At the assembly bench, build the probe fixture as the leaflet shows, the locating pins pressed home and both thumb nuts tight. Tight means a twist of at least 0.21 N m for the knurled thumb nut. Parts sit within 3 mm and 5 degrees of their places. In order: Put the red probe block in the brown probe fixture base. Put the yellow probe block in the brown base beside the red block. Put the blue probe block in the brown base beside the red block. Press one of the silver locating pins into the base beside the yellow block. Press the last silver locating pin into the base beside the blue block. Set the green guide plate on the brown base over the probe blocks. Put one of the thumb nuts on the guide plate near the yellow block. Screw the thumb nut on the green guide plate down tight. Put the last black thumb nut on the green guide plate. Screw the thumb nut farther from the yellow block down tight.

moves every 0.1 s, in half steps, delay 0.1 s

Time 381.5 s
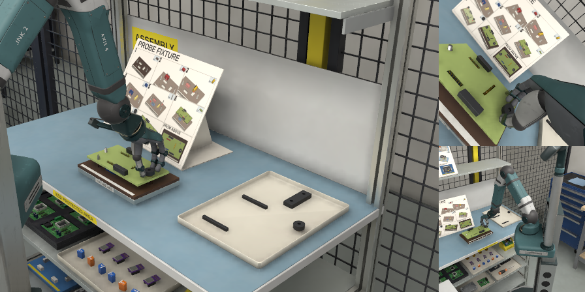C525 R461672583502600499561499580029t516526624i524569626m507569626e426537534

R496502501492478485500t498500500
R496500501492474483500t499499500
R496500501492474483500
R496500501491474481500
R496502499492474483500
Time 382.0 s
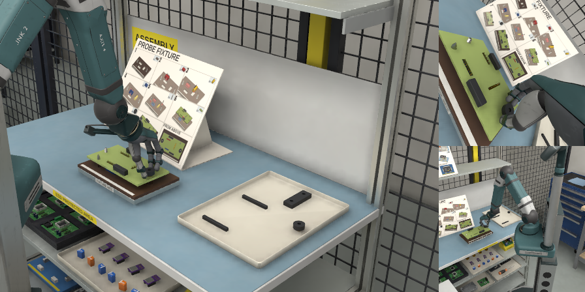C525 R460672583516599494543498590030t514524624i524569626m507569626e426537535

R496502499492474483500
R496502499492478485500
R498502500495484491500t501500500
R498504500495492495500
hold
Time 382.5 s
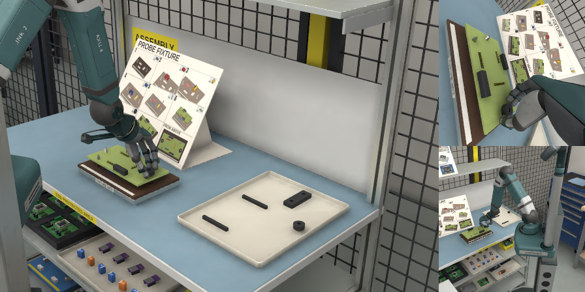C525 R460672583530595493525499597030t515524625i524569625m507569626e425537536

hold
Rt500506500i500495500m500495500
Rt500501500
R500504498i500495500m500494500
Ri500494500m500494500
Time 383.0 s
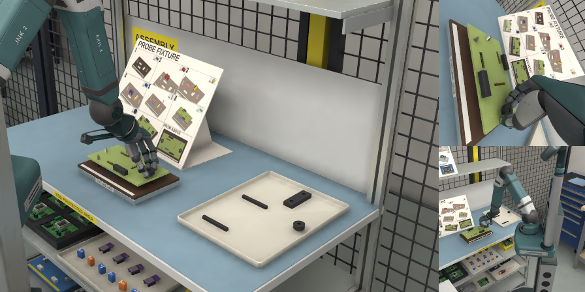C525 R460672583530595493524500597026t515524625i523566626m507565626e425537536

Rm500494500
Ri500493500m500499500
Ri500492499m500500499
Ri500491499
Ri500490499
Rt501509498i499495498m500496498
